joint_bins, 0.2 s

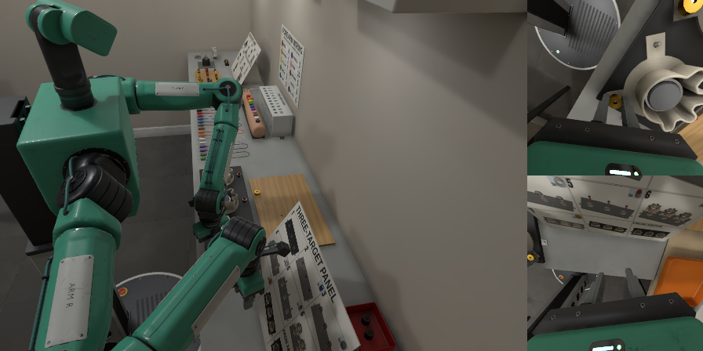R joints 117 98 -120 138 -95 90 -148, 336 -424 198, 0 0 -100, 15 -99 0, 38. L joints 90 -9 -123 108 78 -59 -135, 326 -112 20, 0 0 -100, 97 25 0, 22. Torso joints 690. Base. Camera 215 -825 900, 29 73 -62, 94 -34 3

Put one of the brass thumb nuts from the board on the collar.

128 128 128 128 128 128 128 89 129 127 127 128 128 130 104 0 128 128 128 128
